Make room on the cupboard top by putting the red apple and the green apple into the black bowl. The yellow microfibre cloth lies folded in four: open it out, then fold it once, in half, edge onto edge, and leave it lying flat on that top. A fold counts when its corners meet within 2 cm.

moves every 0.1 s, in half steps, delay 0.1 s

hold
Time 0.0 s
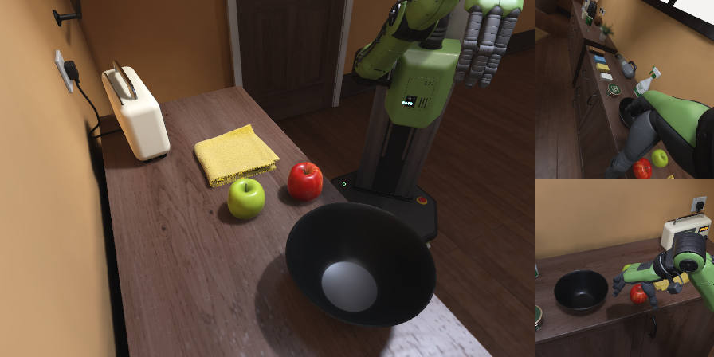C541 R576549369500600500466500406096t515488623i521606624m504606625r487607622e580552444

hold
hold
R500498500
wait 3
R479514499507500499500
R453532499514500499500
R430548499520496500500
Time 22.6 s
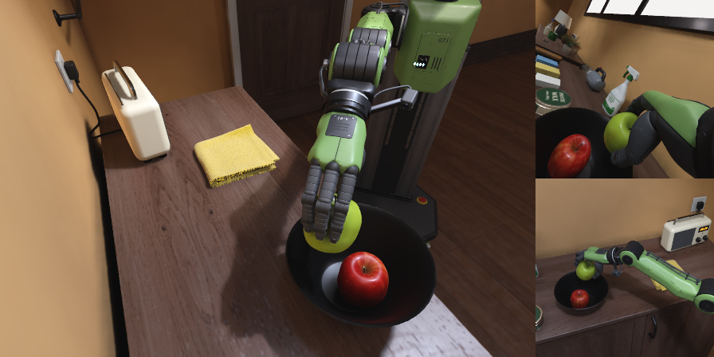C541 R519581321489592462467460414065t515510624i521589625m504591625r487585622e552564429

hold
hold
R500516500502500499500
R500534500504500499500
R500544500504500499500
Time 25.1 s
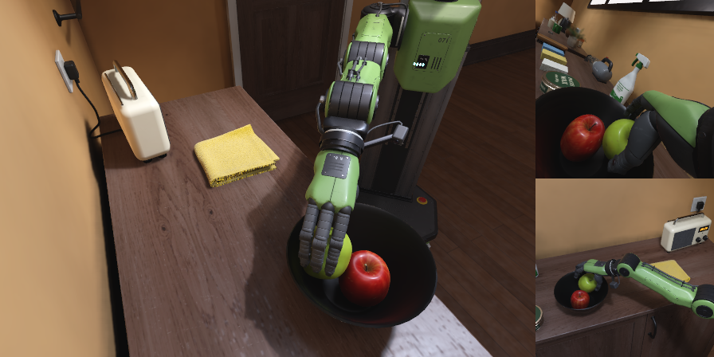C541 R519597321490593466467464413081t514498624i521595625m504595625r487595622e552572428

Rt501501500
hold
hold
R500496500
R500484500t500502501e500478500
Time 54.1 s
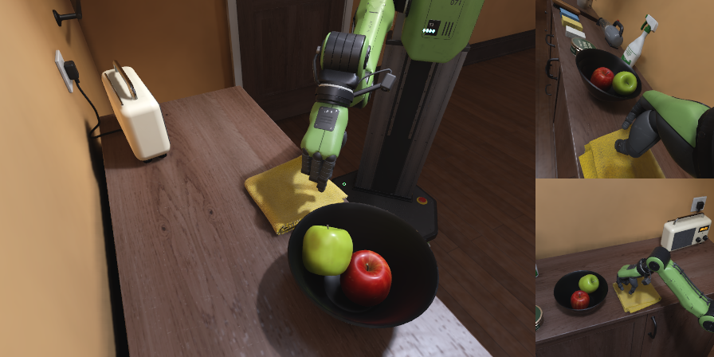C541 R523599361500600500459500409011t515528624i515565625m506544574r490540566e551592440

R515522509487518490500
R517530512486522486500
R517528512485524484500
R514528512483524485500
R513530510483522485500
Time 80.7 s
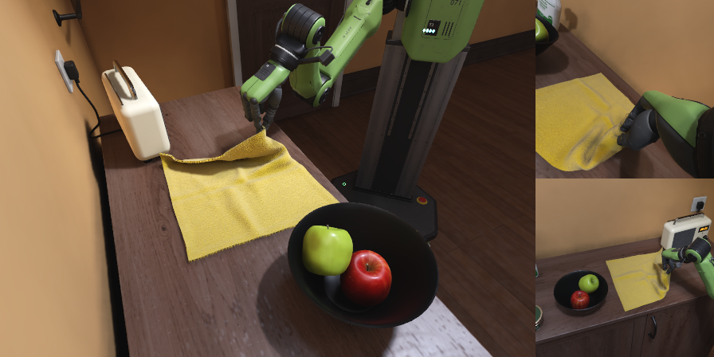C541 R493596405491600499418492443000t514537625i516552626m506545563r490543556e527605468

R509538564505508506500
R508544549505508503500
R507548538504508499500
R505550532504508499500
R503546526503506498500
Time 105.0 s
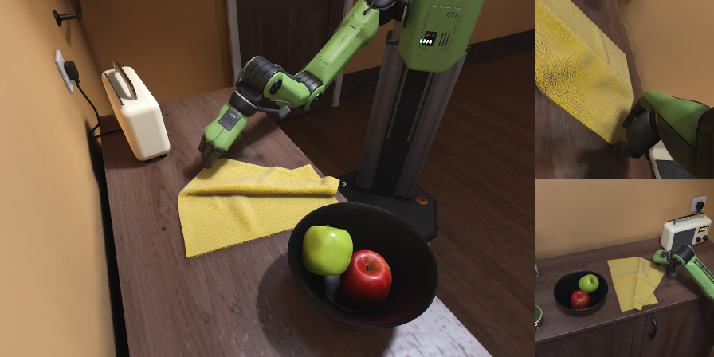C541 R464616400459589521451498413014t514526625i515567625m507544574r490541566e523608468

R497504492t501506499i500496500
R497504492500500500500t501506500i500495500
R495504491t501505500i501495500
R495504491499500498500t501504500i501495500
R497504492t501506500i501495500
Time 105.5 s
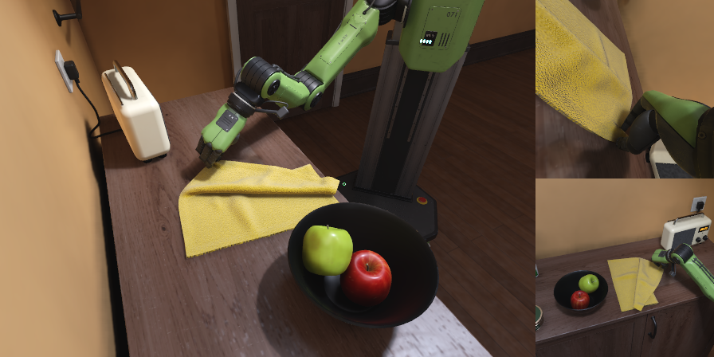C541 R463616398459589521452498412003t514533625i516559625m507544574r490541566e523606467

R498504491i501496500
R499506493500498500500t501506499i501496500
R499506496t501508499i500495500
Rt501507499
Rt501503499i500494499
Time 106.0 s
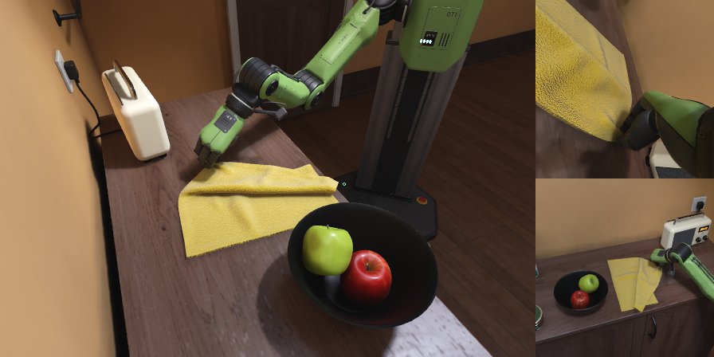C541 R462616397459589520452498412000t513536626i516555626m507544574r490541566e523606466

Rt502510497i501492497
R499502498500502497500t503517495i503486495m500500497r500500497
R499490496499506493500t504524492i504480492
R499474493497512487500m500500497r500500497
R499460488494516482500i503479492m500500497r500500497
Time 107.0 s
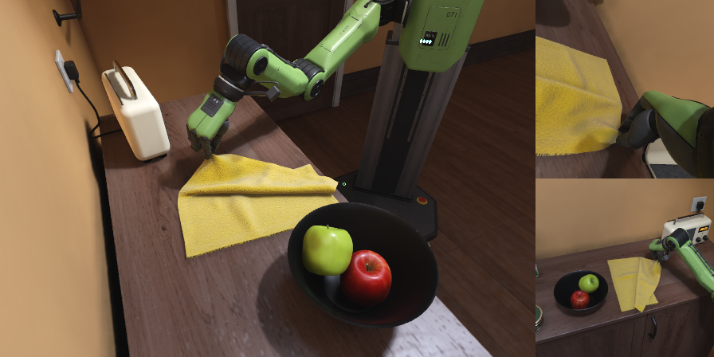C541 R462604392479596518438501422000t515536626i519552626m507544567r490541559e521592456

Rm500500497
R500500500500500500500
R498498497m500501498r500501499
R496482482493504498500
R496466465485508494500r499501499
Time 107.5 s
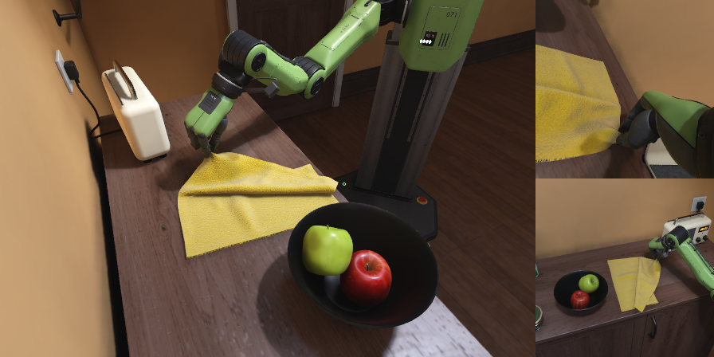C541 R462604392480596518437501422000t515536626i519552626m507545563r490542556e521590455

R497460444478510492500
R494464428474510490500
R494476418471510492500
R495488415469508493500
R499504414469508493500
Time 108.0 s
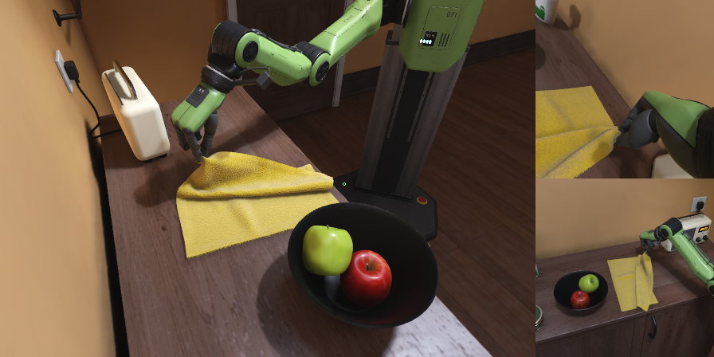C541 R461596374489599498430490429000t515536626i519552626m507545563r489543555e523576447

R499514417468510495500
R499524427469508496500
R499532440470508498500
R500536452470508501500
R500536462471506502500
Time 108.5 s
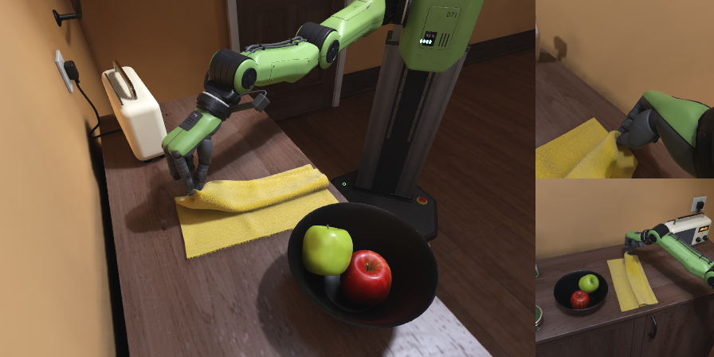C541 R461601355492596472424476439000t514536626i519552626m507545563r489543555e527566443

R500526477481504502500
hold
hold
R500498500
hold
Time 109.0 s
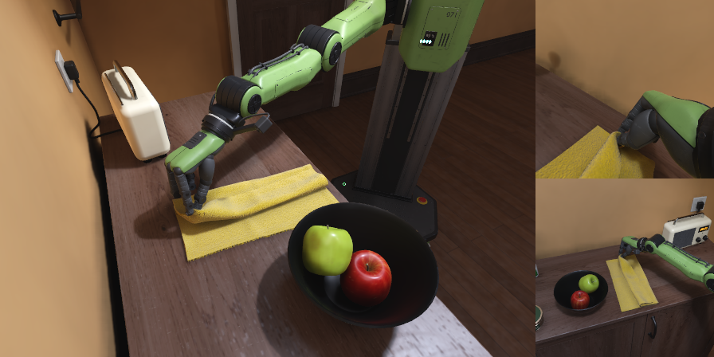C541 R461605350490592462423468444000t514536626i519553626m507545563r489543555e527567442

hold
hold
R502510493499494508500
R503522485496490518500
R504530482494488522500
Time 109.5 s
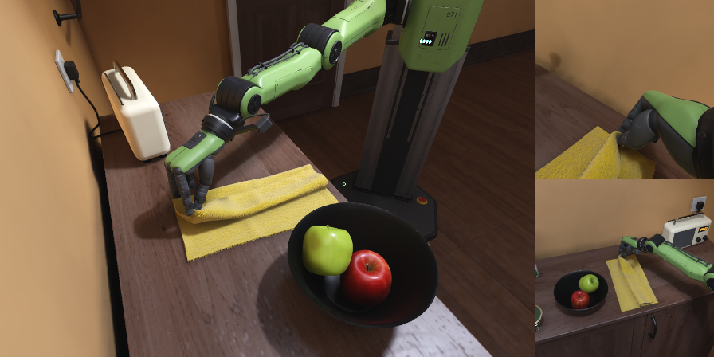C541 R461606349487591461426465443000t514536626i519553626m507545563r489543555e528568442

R504528482493490523500
R505524483491490525500
R504520486492492522500
R502514493494494512500
R500506497498498504500
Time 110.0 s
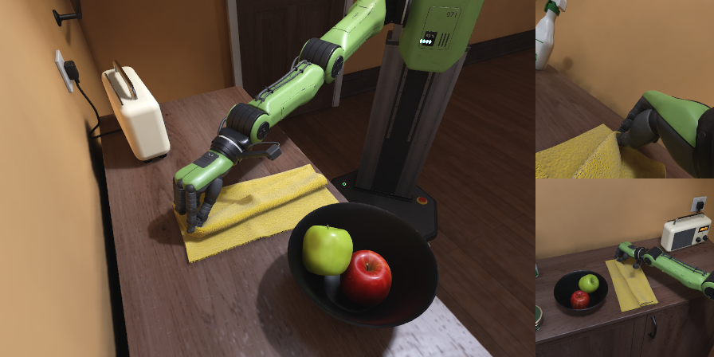C541 R461612345473584454440448440000t515537626i519553626m507545563r489543555e529576442

hold
hold
Rt502523492
Rt502516495i500487495m500499502r501499502
Rt501502498i498501499m500499506r501499505
Rt501492499i497512500m499499510r500500507
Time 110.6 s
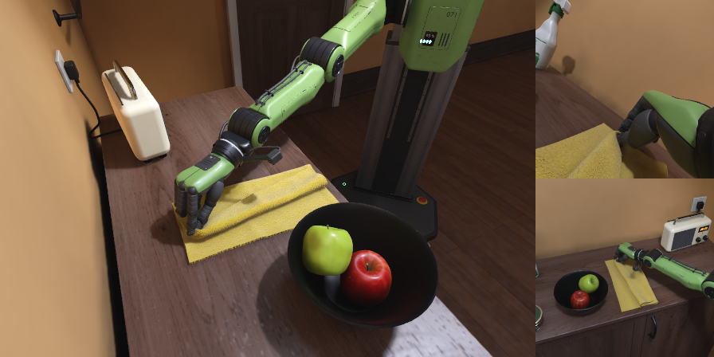C541 R461612345473584453440447440000t514537626i518553626m507544564r490542557e529575442

Rt502491499i497514499m499500509r500500507
R500500500t501491499i497514497r500499505
Rt501492499i499507498m500500502r500498504
Ri499502500
Rt500496500i500499501
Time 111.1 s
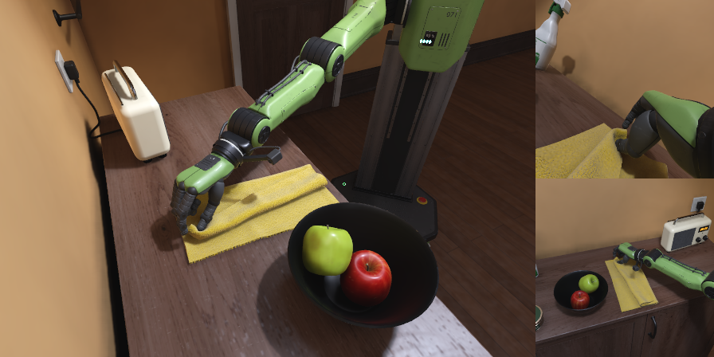C541 R461612345473584453440447440013t515527623i515567624m506544574r490540566e529574442

hold
Rt500498501
R500498500t500499501
R500494500t500500501
R500476500503500498500
R503458500505502496500t500501501
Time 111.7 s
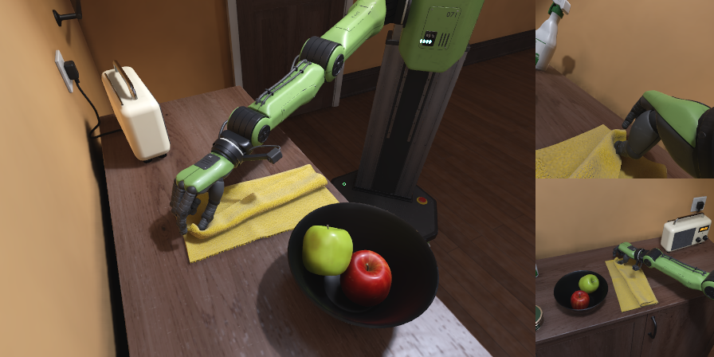C541 R461611345474585454440448439014t515525624i515567625m506543574r490540566e529574442

R511442507508502494500t500502500
R522444516512502493500
R533450522515500490500
R543464529519500488500
R553474535520500487500
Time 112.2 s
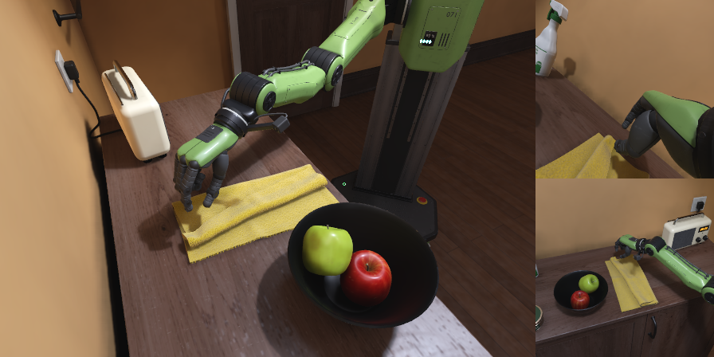C541 R468598350480591464436460435012t516527624i515567625m506543574r490540566e530582444

R561480541520500487500
R570484547519500485500
R578486551519500485500
R583490554520500484500
R587494556520498484500
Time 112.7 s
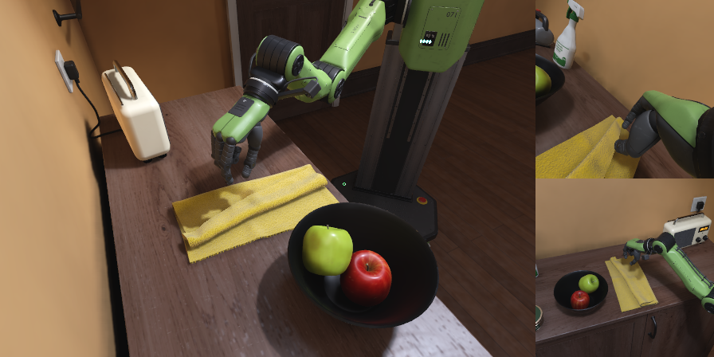C541 R487594363492598481432480429012t516527624i515567625m506543574r490540566e533592445

R587496556518498484500
R585496553518498484500
R571498546516498485500
R554498534513498487500
R532500518
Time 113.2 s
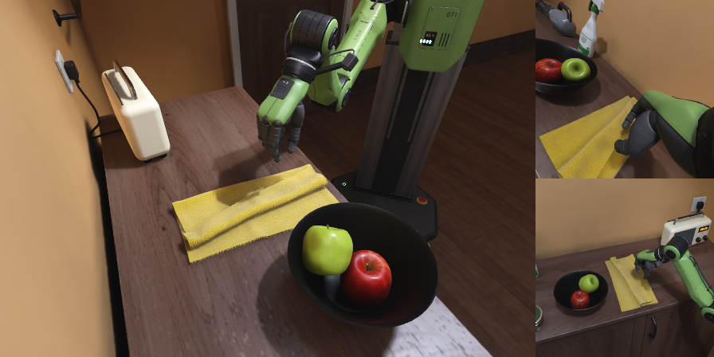C541 R507593377504600494432499427012t516527624i515567625m506543574r490540566e538598445

hold
hold
hold
hold
hold
R516518510494506499500
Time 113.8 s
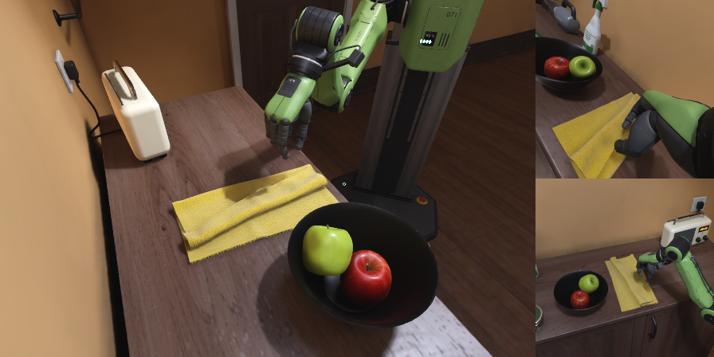C541 R508593378505600495432500427012t516527624i515567625m506543574r490540566e539598445

R530540522489512496500
R539562530484516492500
R540568532481516492500
R534562527484514492500
R521550517488510494500
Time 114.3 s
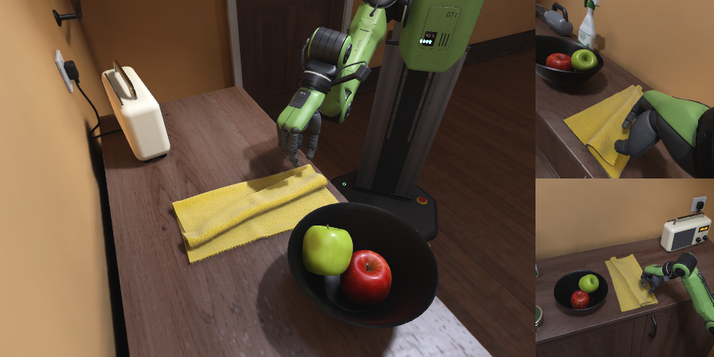C541 R516606383509598482424495436012t516527624i515567625m506543574r490540566e544616457

R511542507491508495500
R505536503492508496500
R502522503
R501508502497502500500t499501500
Rt500507499i501494499m500500499r500500498
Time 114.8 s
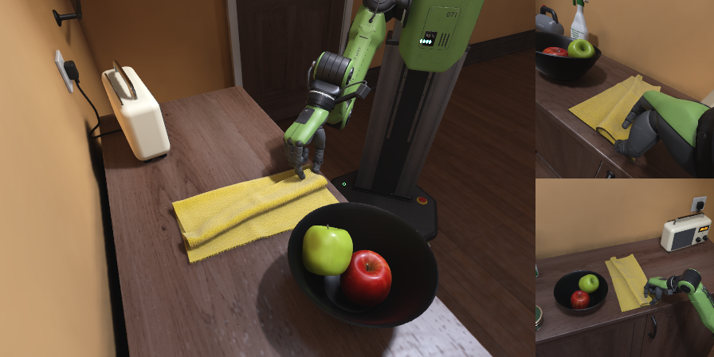C541 R518614385511596474420493441012t516527624i515567625m506543574r490540566e546623463

Rt501512497i502488497m500500497r500500497
Rt501513496i502486496
Rt500507498i500492498m500500497r500500497
Rt499500501i499500501m500500497r500500497
Rt499497501i499503501m500500497
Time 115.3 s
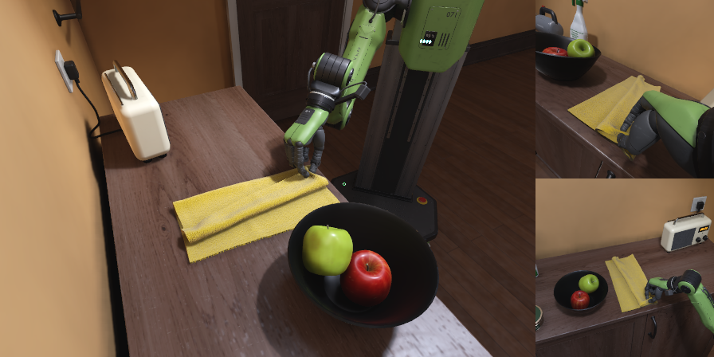C541 R518615385511596474420493441000t516538622i516556623m506543570r490540563e546623463

R500502500m500500497r500500497
Rt500498501i500502501r500501498
Ri500502501m500500499r500501500
Rt500498501m500500502r500501502
Ri499502501
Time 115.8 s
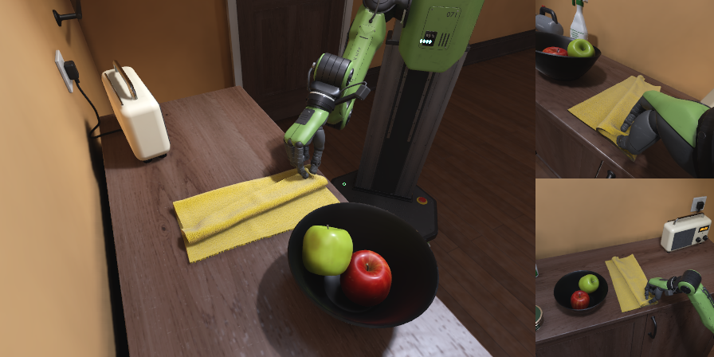C541 R518615385511596474420493441001t515535623i516559624m506544568r490541560e546623463

Rm500500503r500500502
Rt500504499i500496499
Rt501510497i502490497m500500499r500500499
Rt501515495i502486495m500500497r500500497
hold
Ri502489496m500500497r500501497
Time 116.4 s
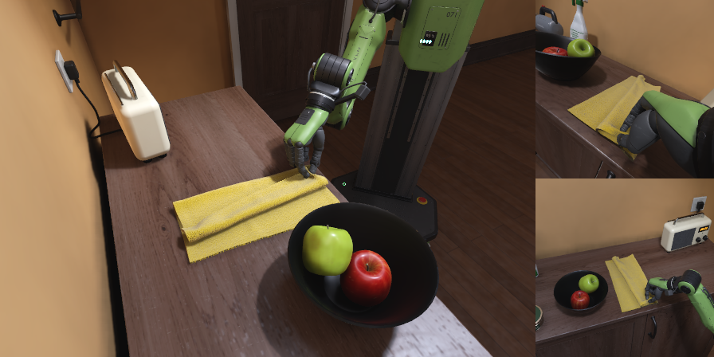C541 R518615385511596474420493441000t516539623i516555624m506544568r490541560e546623463

Rt501512496m500500497r500501497
Rm500500497
Rt501513496i502488496m500501497r500501498
Ri502488495
R502490496504498499500t501513495i502487495
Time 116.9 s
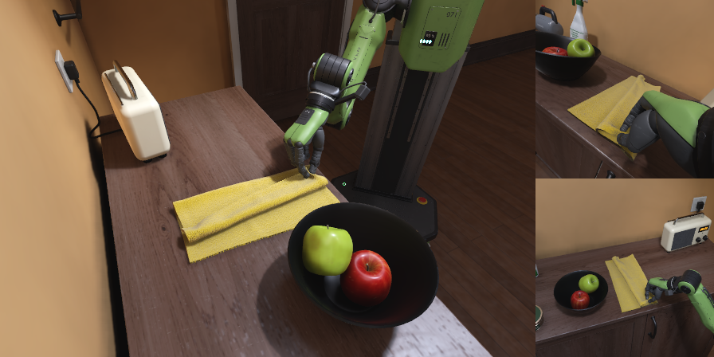C541 R518615385511596474420493441000t516539623i517555624m506544564r490543556e546623463

R502476493508494501500t501514495
R506462488511490501500
R508454484514486502500
R509454483513486500500
R509462483513488500500
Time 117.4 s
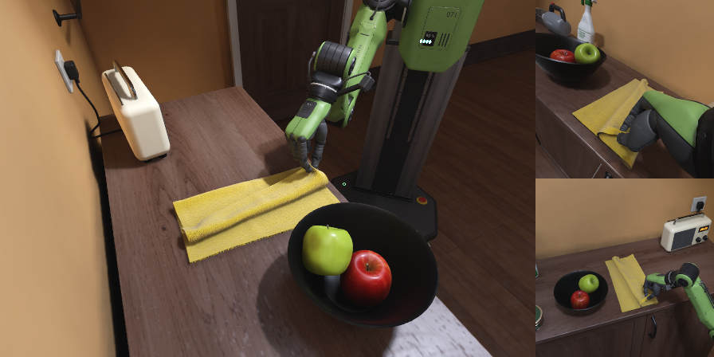C541 R520607383512598484425498434000t516539623i517555624m506545563r490543556e546614453

R506476488507492499500
R503488495503496500500
hold
hold
hold
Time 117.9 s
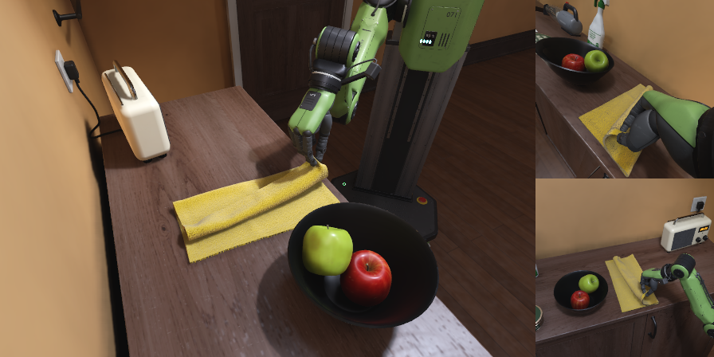C541 R521602381513599489428501430000t516539623i517555624m506545563r490543556e546610450

hold
R508490481498492501500
R519484462498482504500
R526492452499478506500
R526508449501478504500
R523522454502480503500
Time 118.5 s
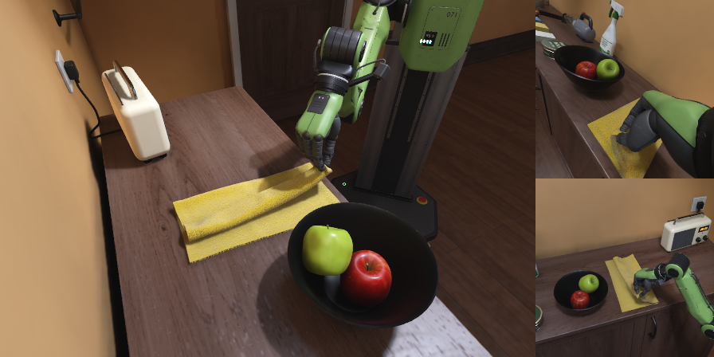C541 R525601372511599490439499421000t517539623i517555624m506545563r490543556e550606445

R519530462504482505500
R517532469504484505500
R514528476504486505500
R509518485
R505506493500498500500
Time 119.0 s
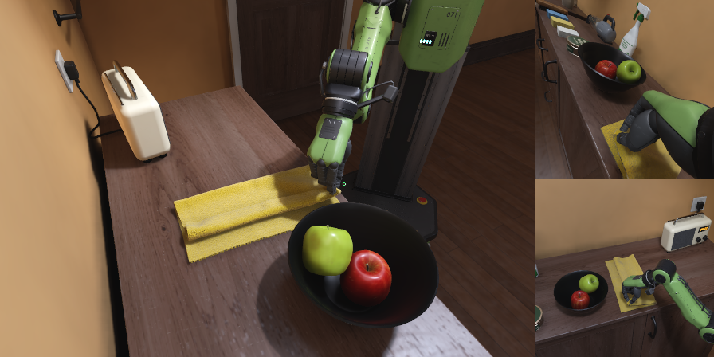C541 R529608365509599495450500414000t517539623i517555624m506545563r490543556e553606443

hold
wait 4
Rt500508497i501492497m500500502r500499502
Rt499497500i500502500m500499507r500499505
Rt498490501i498509501m500499506r500496507
Rt498489501i498511501m500499508r500498507
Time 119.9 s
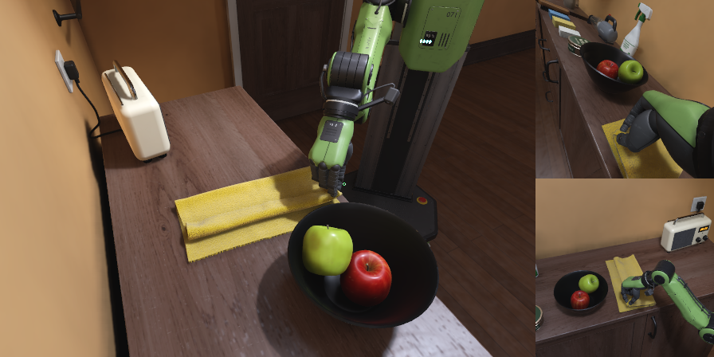C541 R529608364509599495450500414000t516536624i516558625m507544569r490541560e553606443

R500498500t499491501r500499505
Rt500496500i500503500r500501503
Rm500500502
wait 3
R500498500
R502496499
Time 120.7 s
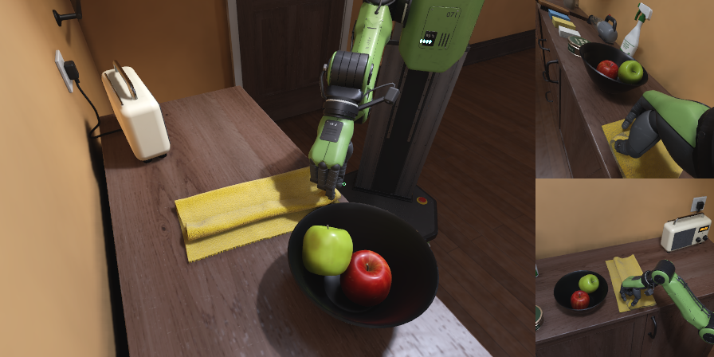C541 R529608364509599495450500414011t515528624i515566625m507543574r490541566e553606443

R505484496499502498500
R507470492498504494500
R505452493497508492500
R502440496497512492500
R499442498497510492500
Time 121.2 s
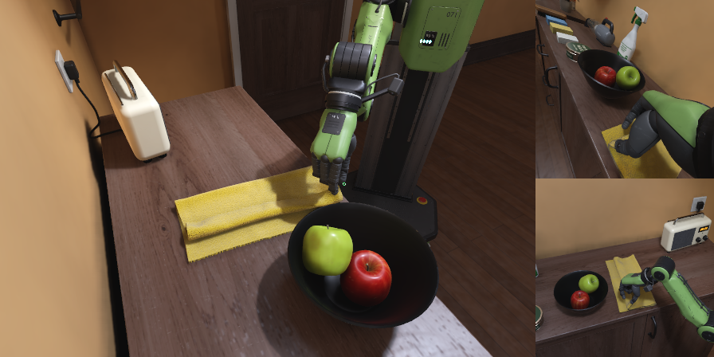C541 R530601363513599493446501416011t515528624i515566625m507543574r490541566e553600439

R498454501498508494500
R498476501
hold
R500500500500500500500
hold
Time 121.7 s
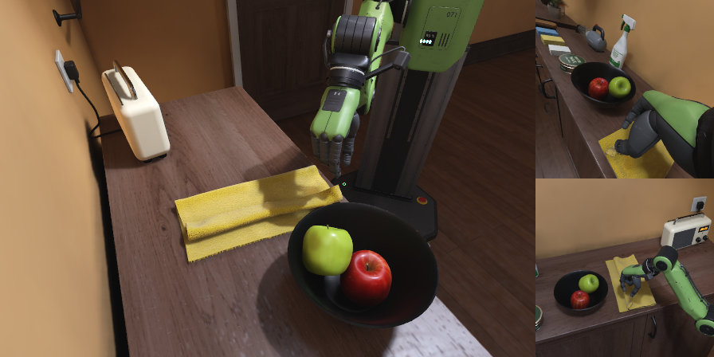C541 R530593363516598491442501419011t515528624i515566625m507543574r490541566e552596437

R497500500t500495500i500505500
R478502502501504502500t500487500i500513500
R452506504501510502500t500479500i500521500
R428512508502516503500t500476500i500523500
R411514509501520504500t500483500
R403514510501520504500
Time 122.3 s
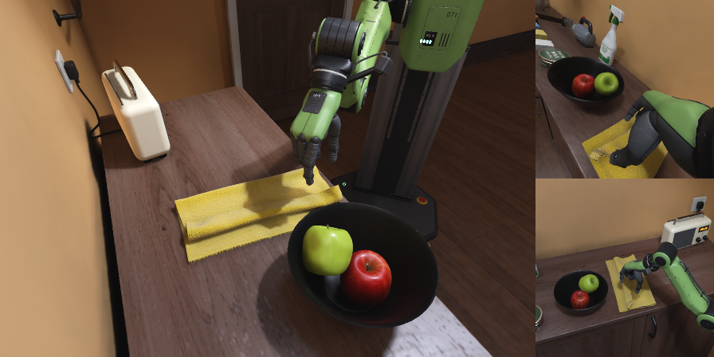C541 R516595364513599490434501425050t515502624i515592625m507543575r490541566e545595440

R402514511501520504500
R400518512501520504500
R402522511500520503500
R405530509500518503500
R409536508498518501500
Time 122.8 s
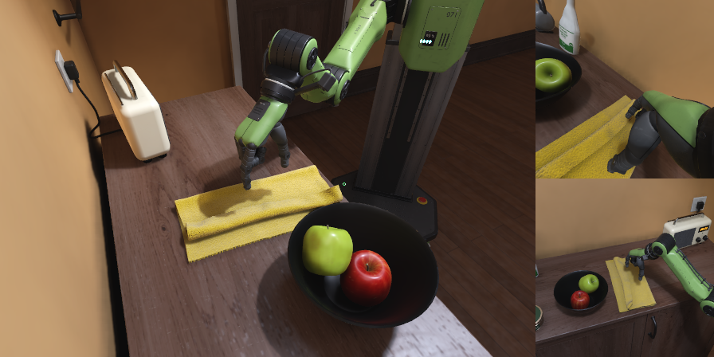C541 R490600366509599489421500438054t515499624i515594625m507543575r490541566e534590444

R424534506497514502500
R444526506497510502500
R470514503
R491504502498502501500
hold
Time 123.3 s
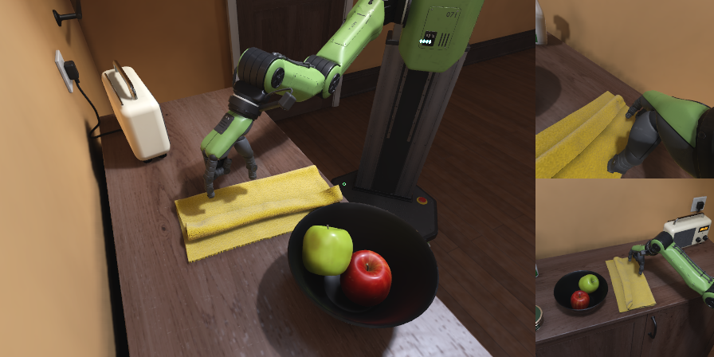C541 R477606367507599487417498445054t515499624i515594625m507543575r490541566e529587446

R501500502
R500502500
R502518496498504497500
R505534491496506495500
R511538481493506495500
